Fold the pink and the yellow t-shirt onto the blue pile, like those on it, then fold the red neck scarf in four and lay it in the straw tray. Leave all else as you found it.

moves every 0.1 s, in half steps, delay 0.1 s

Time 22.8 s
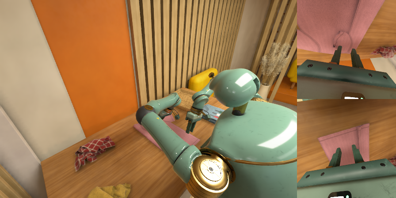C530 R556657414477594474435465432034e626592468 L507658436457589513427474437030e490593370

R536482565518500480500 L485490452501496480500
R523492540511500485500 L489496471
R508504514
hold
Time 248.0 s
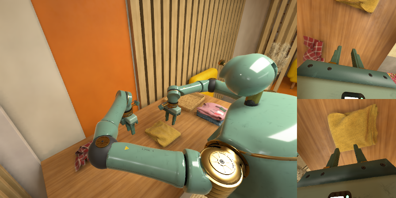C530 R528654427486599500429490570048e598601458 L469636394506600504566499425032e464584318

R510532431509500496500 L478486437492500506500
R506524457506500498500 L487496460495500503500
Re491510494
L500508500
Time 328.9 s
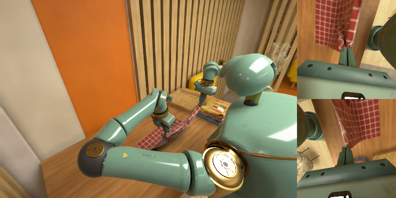C530 R577626430480597489429493570002e650587463 L519624379521596519566501425002e465576308

R507514493
R502510499
hold
hold
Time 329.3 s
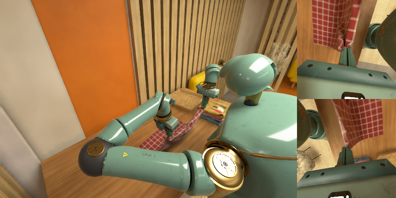C530 R579627428481598489429494570002e650588463 L521625377521596517565499424002e465576308

hold
hold
R498510501
hold
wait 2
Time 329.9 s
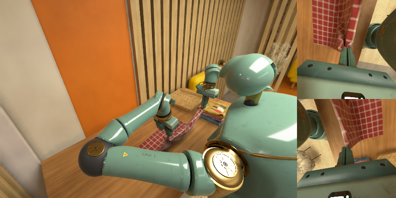C530 R579628428481598489429494570002e650588463 L521625377521596517565499424002e465576308

R503492498 L500510500498488497500
R503478498 L500510500495476496500
R503480498 L497510500493474497500
R503488500 L497512500493474497500
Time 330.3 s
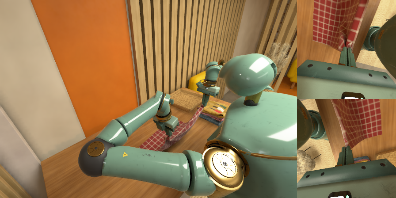C530 R579623428481597489429494570002e650586463 L520625378521596517574496433002e465577308

R503496500 L497514500495474496500
R503502500 L496516501495474496500
R501512502 L494518502494472499500
R499522506498500501500 L494522502493468500500
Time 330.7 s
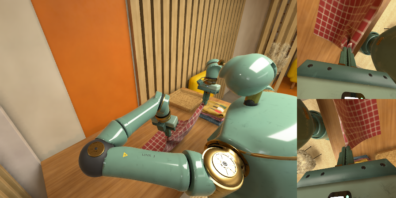C530 R579621429481597489429494570002e650585463 L519627378520597517586491449002e465577308

R499532508 L494530502492466499500
R497540510498502501500 L491536504492468499500
R494546512 L488540504492468499500e500504507
R493548515498500501500 L488542504492468499500e500506507
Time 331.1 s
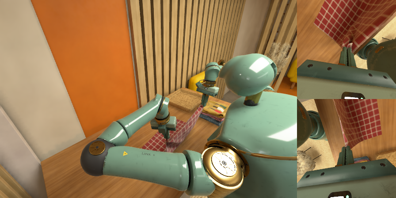C530 R578628431480597487429495571002e652588463 L515633379517597515596487476002e464579310

R492548516 L489542505493468500500
R490546517500500503500 L487540506493468500500
R488542521497500500500 L484538512492466499500
R486538525494500499500 L482536516490466497500
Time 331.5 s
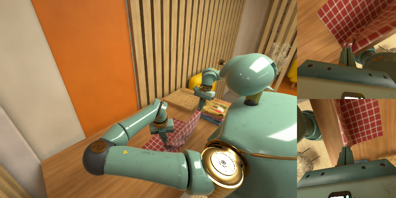C530 R576636435480597485429496570002e652592463 L512640381514598513599485503002e464582313

R481540528494500499500 L478534521492468499500
R476540532495500496500 L475534523492468499500
R471538535495500496500 L471534525493466497500
R468538535493502497500 L469536529493468497500
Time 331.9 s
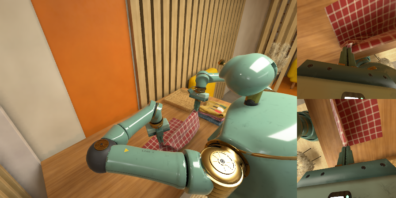C530 R570643442482596480429501570002e648595464 L506646386514599510594484529002e464586316

R471538535494502499500 L471536528492468499500
R472540537496500498500 L472538527490466497500
R471546535494500495500 L472542527492468496500
R468550535491500494500 L472546527492470496500
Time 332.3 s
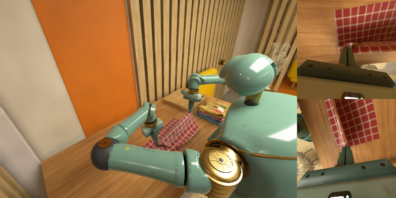C530 R565649449484596476429506571002e643597464 L500652391515599507585484550002e464589320

R468552538491500494500 L472546527489472495500
R469554539493502493500 L472546527489472495500
R469556536493502493500 L472550527490470497500
R471556535491500494500 L471550525490472497500
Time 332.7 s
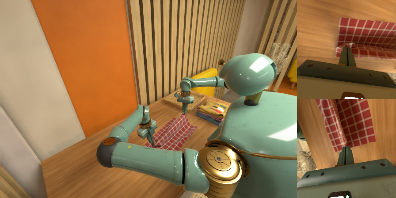C530 R557659457489594468430515570002e632601465 L493661396518598502571485569002e466594325

R473556531491500494500 L472548522490474497500
R477554526493500493500 L473548521489476495500
R479552525493500490500 L475548520489478495500
R479548522491500491500 L479544519490480497500
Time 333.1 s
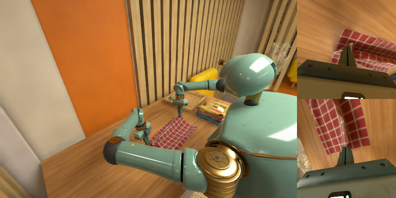C530 R552669463494592461431525568002e620605464 L487670401522598498555490583002e468599332

R488532514 L488530511494488499500
hold
hold
hold
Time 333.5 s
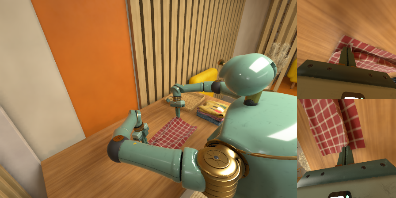C530 R550673466497591459432529568002e612607462 L484674403523597496549492587002e470602336

L500510500
hold
L500508500
hold
L501510502
